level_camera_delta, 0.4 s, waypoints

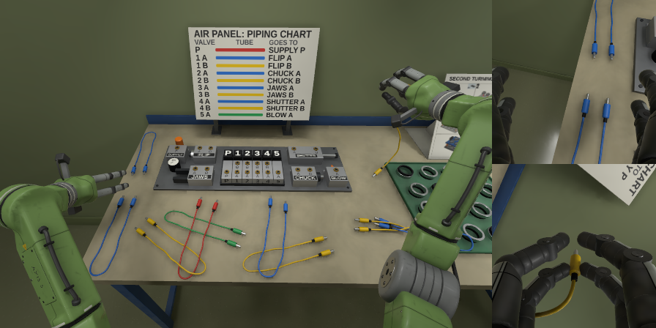R 372 303 566, -15 26 95, -55 -82 14, 7, tips 18 -12 147, 18 11 147, -18 12 146, -18 -11 146. L -419 517 426, -15 64 75, 98 0 20, 126, tips 18 74 147, 18 -74 147, -18 -74 147, -18 74 147. Base. Head 0 46. Camera 637, 0 72 70, 100 0 0

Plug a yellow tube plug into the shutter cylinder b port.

R501530466492500493499t500501500i500500500m500490496r500510496 L500500500t500500500i500500500m500500500r500500500 B500500500
